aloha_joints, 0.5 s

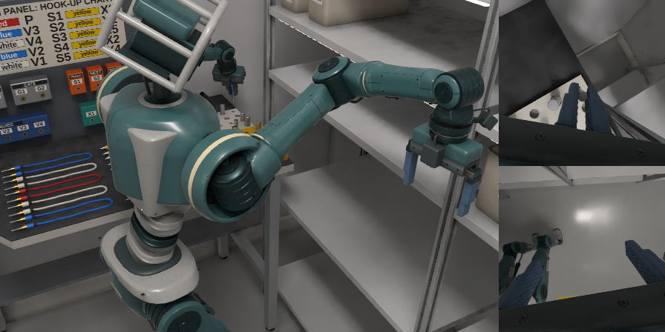R joints 112 -8 72 98 64 106 83, 317 -490 366, 0 0 -100, 0 -100 0, 110. L joints 87 56 -101 50 83 -57 -143, 600 582 99, 34 26 -90, 61 -79 0, 11. Torso joints 435. Base. Camera -423 -935 936, 49 68 -54, 81 -59 -1
[1.517, 0.977, -1.766, 0.872, 1.442, -0.999, -2.496, 0.10, 1.958, -0.142, 1.262, 1.710, 1.123, 1.851, 1.448, 1.00, 0.435, 0.000, 0.000, 0.000]

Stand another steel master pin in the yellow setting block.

[1.685, 1.205, -1.850, 1.493, 1.245, -1.157, -2.093, 0.00, 1.959, -0.141, 1.262, 1.709, 1.122, 1.851, 1.448, 1.00, 0.434, 0.000, 0.000, 0.000]
